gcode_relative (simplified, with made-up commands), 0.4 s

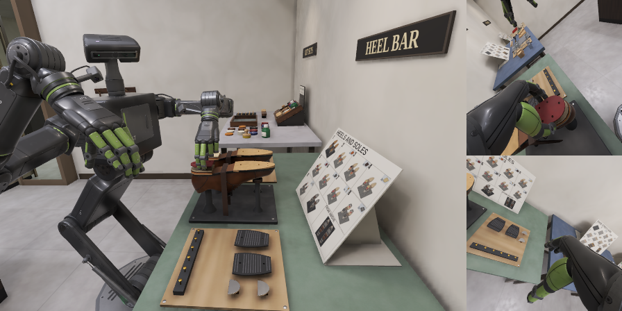R 399 -450 1122, 0 0 -100, 100 0 0, 96, tips 15 -12 123, 21 106 124, 4 106 125, -13 107 122, -28 104 102. L 417 -90 998, -1 -3 -100, -22 97 -2, 52, tips 15 -12 124, 23 -80 126, 7 -80 125, -10 -41 60, -21 -40 54. Base. Camera 771 -802 1285, -31 89 -32, 95 32 -4

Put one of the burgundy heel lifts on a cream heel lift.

T2 G91 G1 X-0.5 Y1.5 Z-0.5 A0.0 B0.0 C0.0 S37.7
